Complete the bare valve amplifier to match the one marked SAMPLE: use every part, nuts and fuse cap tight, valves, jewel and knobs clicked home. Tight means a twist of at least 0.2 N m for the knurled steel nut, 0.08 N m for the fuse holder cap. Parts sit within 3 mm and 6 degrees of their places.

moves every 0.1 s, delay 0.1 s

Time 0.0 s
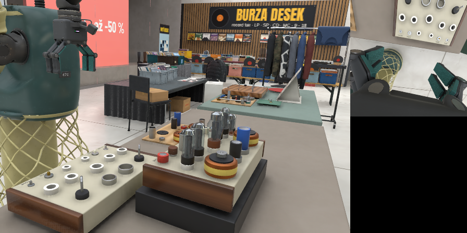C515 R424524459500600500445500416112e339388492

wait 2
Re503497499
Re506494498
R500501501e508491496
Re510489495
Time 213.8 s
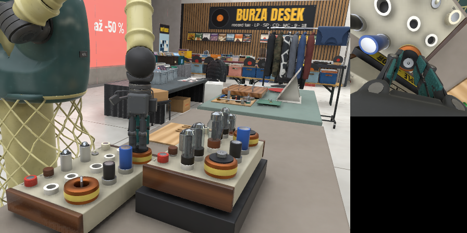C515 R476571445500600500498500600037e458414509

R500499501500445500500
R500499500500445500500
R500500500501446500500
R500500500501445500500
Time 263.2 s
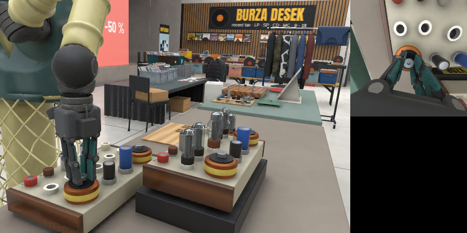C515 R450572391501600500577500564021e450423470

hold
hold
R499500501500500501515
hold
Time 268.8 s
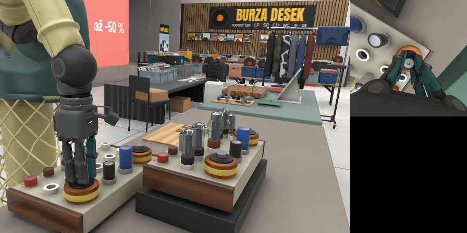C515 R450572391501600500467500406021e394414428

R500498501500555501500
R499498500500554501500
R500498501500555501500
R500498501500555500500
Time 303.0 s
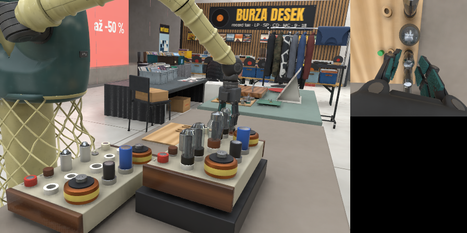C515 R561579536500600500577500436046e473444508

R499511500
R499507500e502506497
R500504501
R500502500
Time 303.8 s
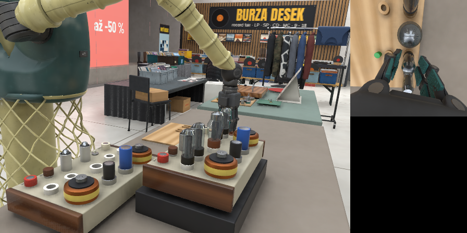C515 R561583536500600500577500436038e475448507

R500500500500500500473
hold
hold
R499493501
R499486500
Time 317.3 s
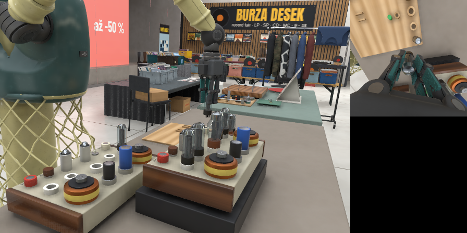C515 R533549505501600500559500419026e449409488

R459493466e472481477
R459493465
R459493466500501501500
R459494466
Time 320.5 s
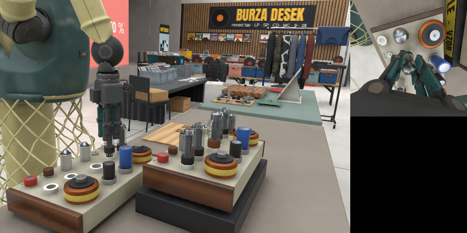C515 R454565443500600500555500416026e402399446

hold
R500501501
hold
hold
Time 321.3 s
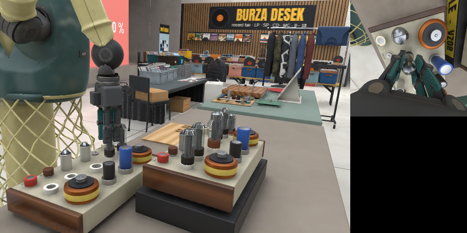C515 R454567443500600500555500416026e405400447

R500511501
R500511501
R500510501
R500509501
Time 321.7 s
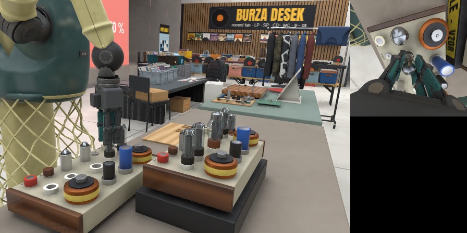C515 R454568443500600499555499416026e407401447

R500505501
R500501501
R500499501
R500498501
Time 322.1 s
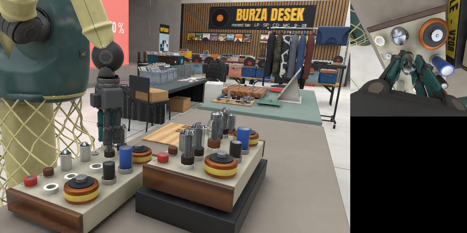C515 R454568443500600500555500416026e406400447

hold
hold
R501498501501500500515
hold
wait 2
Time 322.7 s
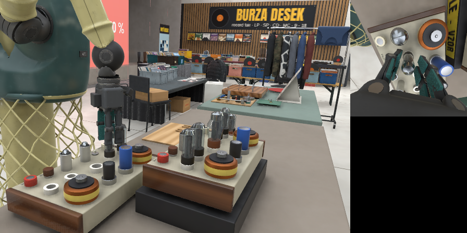C515 R455568443500600500555500416041e405400446

hold
hold
R499493500
R499487501
R499479501
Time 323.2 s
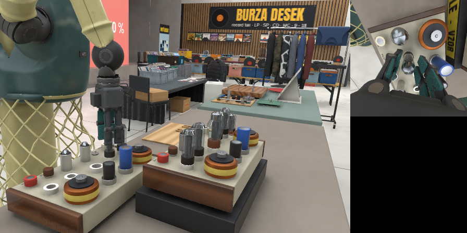C515 R455567443500600500555500416041e404400446

R501474502
R508469506
R517468513500500500504
R529475521
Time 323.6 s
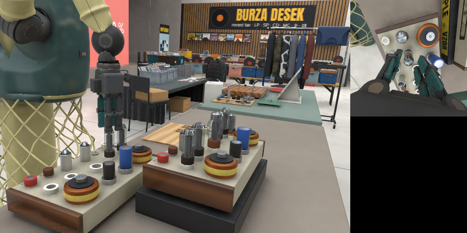C515 R456556444500600500555500416041e396394448

R538485528
R542496531e531504516
R542503532e535508516
R542506532500500500500e537510517
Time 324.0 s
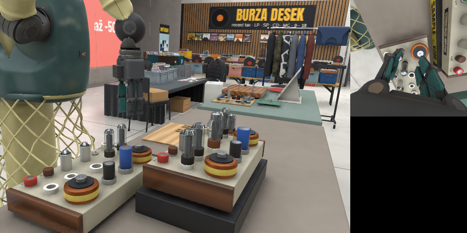C515 R471549455500600500555500416045e403392454

R543506532e536511518
R543506532e535512518
R542506532e533513518
R542506531
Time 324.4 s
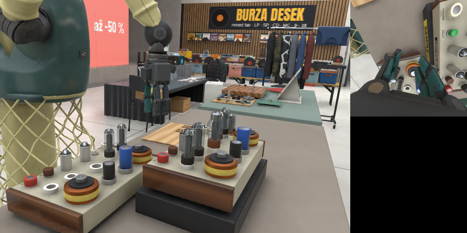C515 R490552468499600500555500416045e419397462

R542506531
R542505531500501499500
R542505531
R542505531
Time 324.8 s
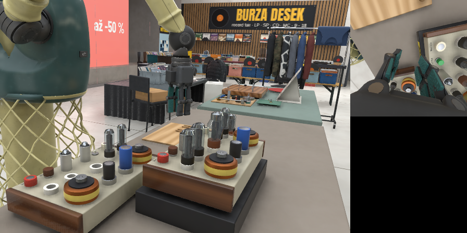C515 R508554481499600500554500416045e434403471

R543506531
R542506530
R542506531
R540507530
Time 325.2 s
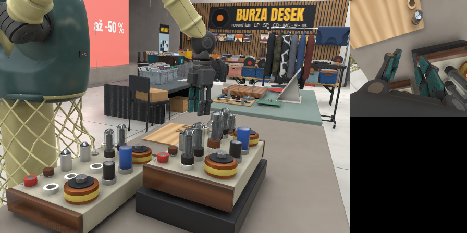C515 R527557494499600500554500416045e446411480

R536510528e523524516
R530514523e521524513
R524517518
R518519513
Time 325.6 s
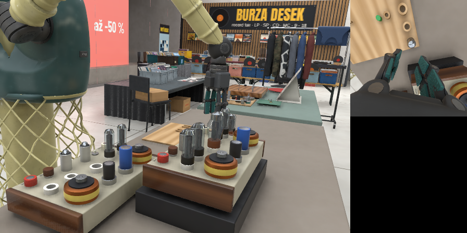C515 R543561505499600500554500416045e457421488

R511519508
R505515504
R502511501
hold
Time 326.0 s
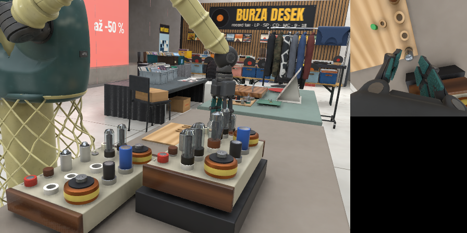C515 R549569509500600500554500416045e463428492

R500501500
hold
hold
hold
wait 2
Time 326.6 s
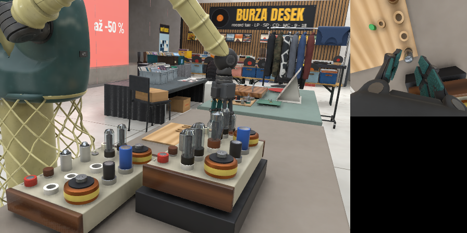C515 R549570509500600500554500416045e463429492

R499500499
hold
R500500500
hold
hold
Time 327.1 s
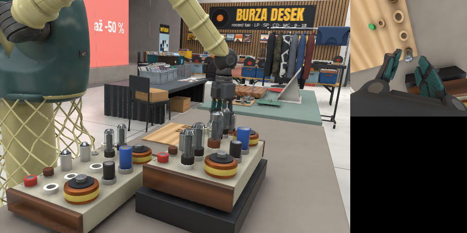C515 R549570509500600500554500416045e463429492

R500504500
R499510500
R499516501
R500518501
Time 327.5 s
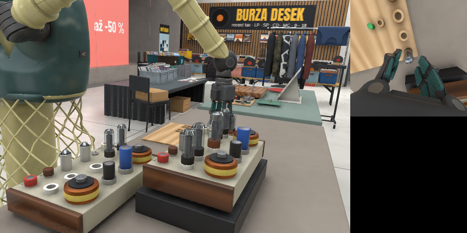C515 R549573509500600500554500416045e464431492

R500517500
R500515500
R500513500
R500511501
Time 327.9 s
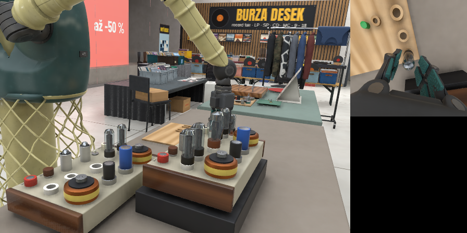C515 R549580509500600500554500416045e466435492

R500507501
R500504500
hold
hold
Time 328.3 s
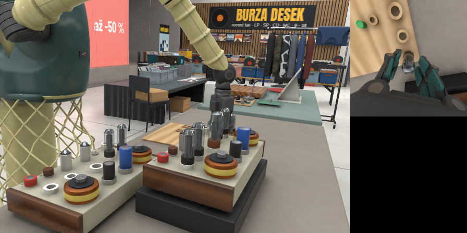C515 R549583509500600500554500416045e468438493

R500500501500500500460
R500500501500500500460
R500500500500500500460
R499500500500500500469
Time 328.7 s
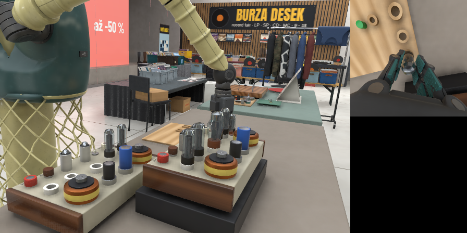C515 R549583509500600500554500416026e468438493

hold
hold
hold
R500493500
R500485500
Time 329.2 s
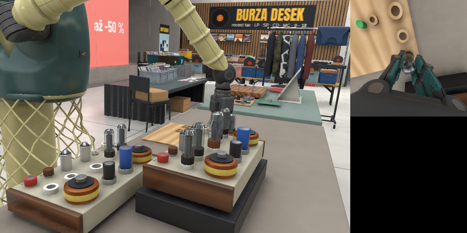C515 R549583509500600500554500416026e468438493

R500475500
R500468500
R500461500
R499454500
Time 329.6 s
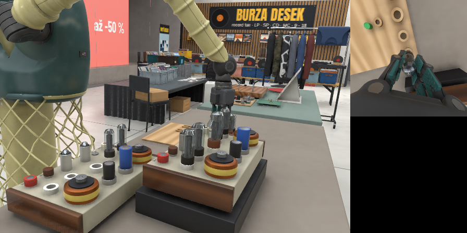C515 R549574509501600500554500416026e464431492

R499448499e481471493
R497446497
R487452488
R476461478
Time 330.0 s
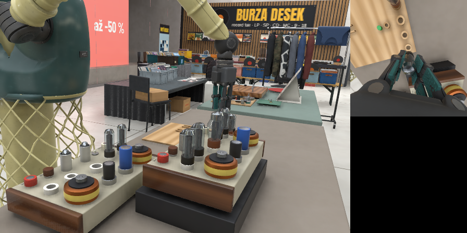C515 R548553508501600500554499416026e456419490

R467477469
R462490464
R460499462
R459501462
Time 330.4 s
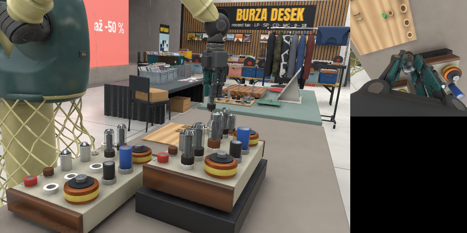C515 R535541497501600500554499416026e443406482

R458503462500500501500
R459503463e472491471
R459503462
R460503461
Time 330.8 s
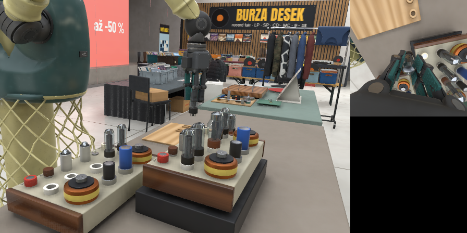C515 R516542481501600500554500416026e431401470

R460503461
R460503462
R460502462
R460502462
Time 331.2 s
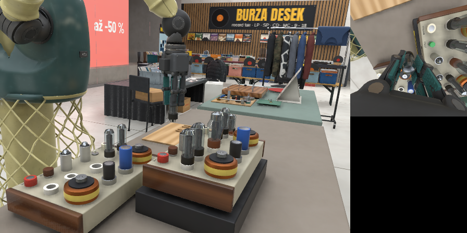C515 R499544464501600500554500416026e417397459

R459502462
R460503462500499501500e466499475
R460503462e465501475
R459504462e465500478
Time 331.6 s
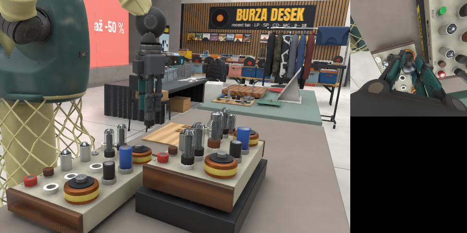C515 R481545448501600501555500416026e402396449

R459503461e464500481
R459502462e463501482
R460501462e463502483
R460502462e463503484
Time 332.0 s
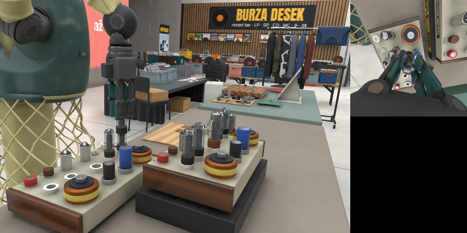C515 R463547432500600501555501416026e386397440

R462504464e466504486
R465507467e471505488
R470512472e480507488
R476517478e490509489
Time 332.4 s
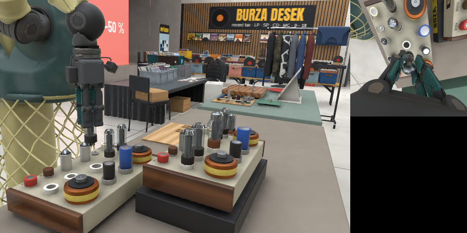C515 R446549417500600501555501416026e370399433

R484522484e500511490
R490523490499499500500e506511492
R495521495e509510494
R498516499e510508496
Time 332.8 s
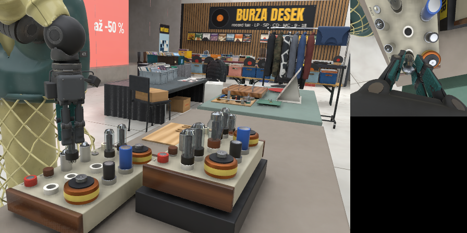C515 R438558410500600501555501417026e368404428

R500511500e508506497
R501507500e505504498
Re503502499
hold
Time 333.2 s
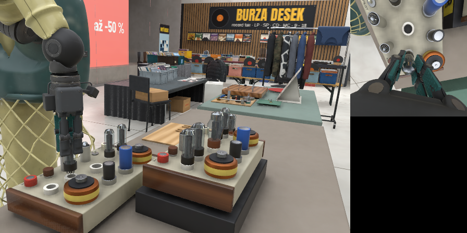C515 R437564409500600500556500417026e371407427

hold
hold
hold
R500500501
R500499502
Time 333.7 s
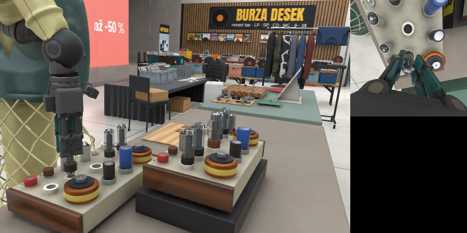C515 R437564409500600500556500417026e371407427

hold
hold
hold
R501503500
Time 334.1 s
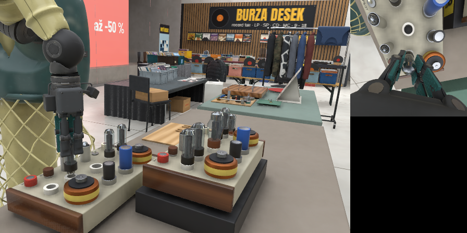C515 R437564409500600500556500417026e371407427

R501505500
R501506500
R500505500
R499503501
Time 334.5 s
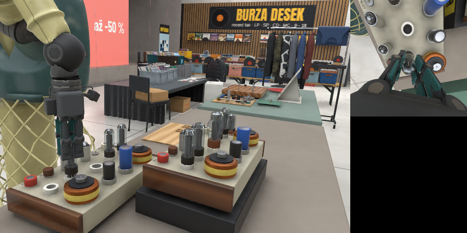C515 R438566409500600500556501417026e373408426

R500502501
hold
hold
R500504500
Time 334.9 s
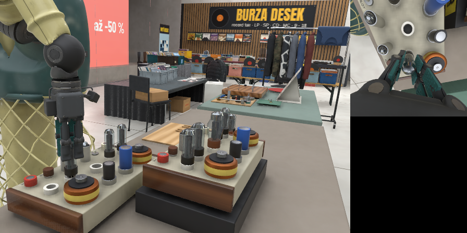C515 R438566409500600500556500417026e373408426

R500507500
R500509501
R500510501
R500512500
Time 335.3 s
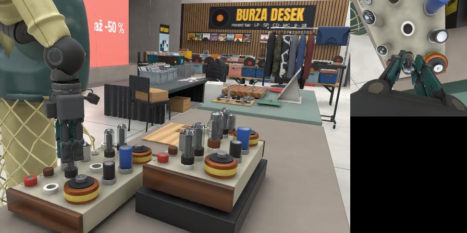C515 R438568409500600500556500417026e375409426

R500511500
R499512500
R500511500
R500507500
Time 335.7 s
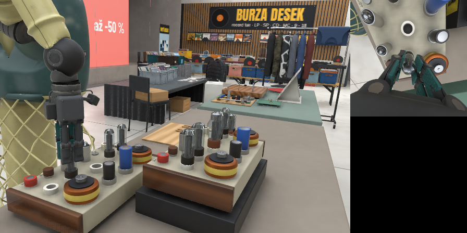C515 R438568409500600500556500417026e375410426

R500503501
R500501501
R500500501
R500499501e497501498
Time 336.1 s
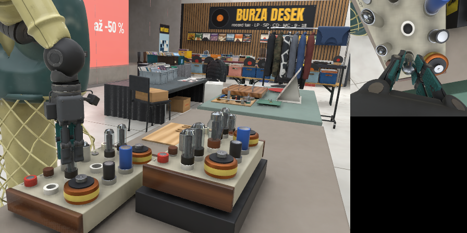C515 R438568409500600500556500417026e375409426

Re497501498
hold
hold
R500499501500501500515
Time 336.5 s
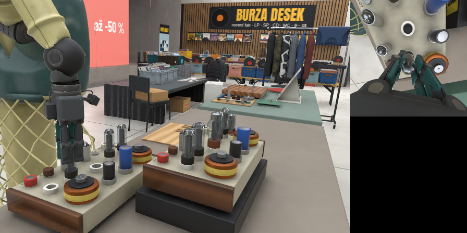C515 R438568409500600500556500417026e374409426

hold
R500499501500500500500
hold
hold
hold
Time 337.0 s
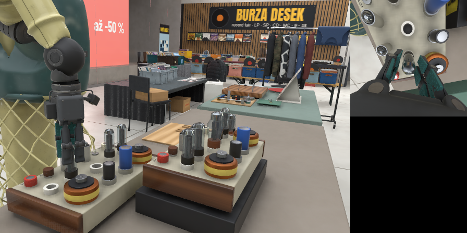C515 R438568409500600500555500417041e374409426

R500494501
R500486501
R500478501
R501472502
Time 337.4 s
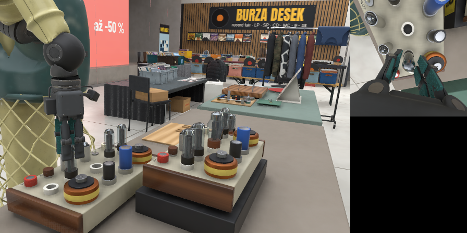C515 R438564409500600500555500417041e373408427

R507467509
R515466518500499500500e492483513
R525474529500498500500
R531486537500498501500
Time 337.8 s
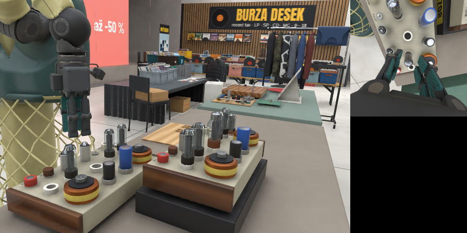C515 R442551414501600500556500417041e368401432

R535496542500498501500
R536501543500497500504
R535503544501497499500e537500514
R534503543501498499500e535502513
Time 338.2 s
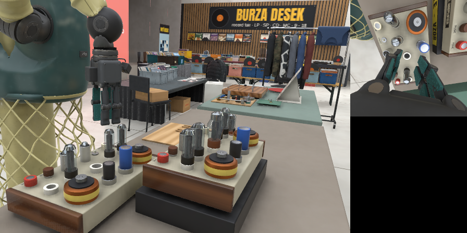C515 R457549431499600499559500419045e382396439

R535504543501498500500e537502516
R536504543500497500500e538502518
R536504543500497499500e537503520
R535504542501498499500
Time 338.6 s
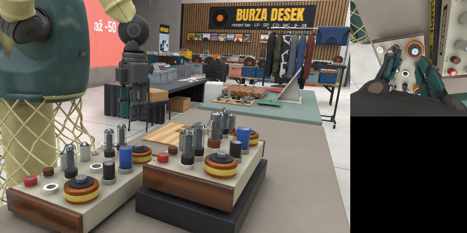C515 R473551450499600499562500422045e399397447

R535504542501498499503
R536504543501497499503
R537504543500497500503
R536503542500498500496
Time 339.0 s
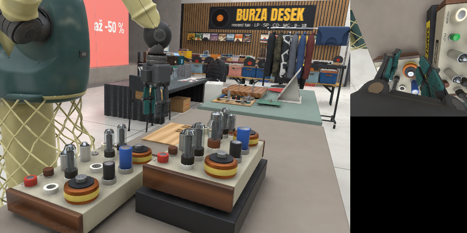C515 R489553467500600500565500424048e415398456

R536503542501498499500
R536504542501497499500
R536504542e529512522
R537504543500498499500e528513523
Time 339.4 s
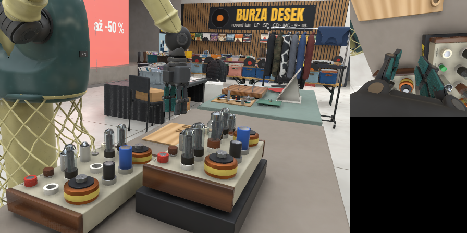C515 R505554485499600500568500427044e430402468

R536503543500497499500
R536503543
R536503542501498499505
R536504542501497499500
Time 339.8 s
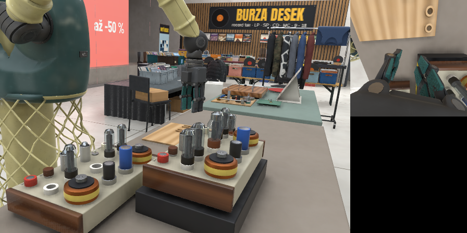C515 R521556503500600500570500428044e443408479

R535504541500497500500
R536504542500497500497
R536504543500498499500
R535504542500498499500
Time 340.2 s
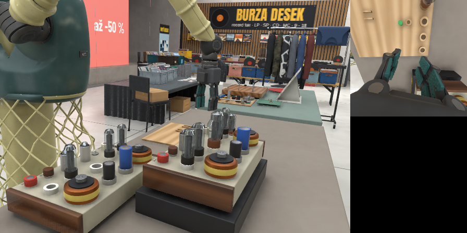C515 R537558521499600500573501432046e454416490

R534504543500497499500e521523525
R535504542e520525525
R535503542501498499500e520526529
R536503543501497499500e519527531
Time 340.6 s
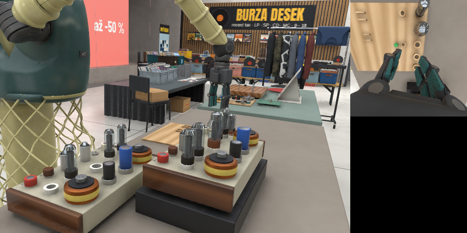C515 R552559539499600500575500434046e464426502

R535504542500497499500e518529531
R532506538500498499500
R527510533500498499500
R522513526
